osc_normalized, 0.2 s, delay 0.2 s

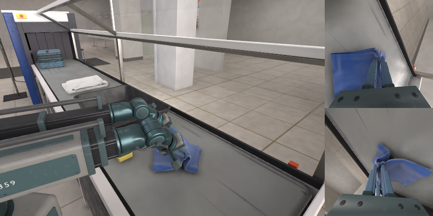R 422 -615 81, 57 -39 -72, -11 84 -54, 11. L 528 -584 82, 41 -57 -72, 13 -74 66, 10. Camera -139 -611 529, 90 13 -42, 13 -99 -1

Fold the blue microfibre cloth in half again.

[0.166, -0.101, 0.089, -0.201, -0.013, 0.108, 0.79, 0.120, -0.033, 0.092, -0.116, -0.073, 0.153, 0.82]
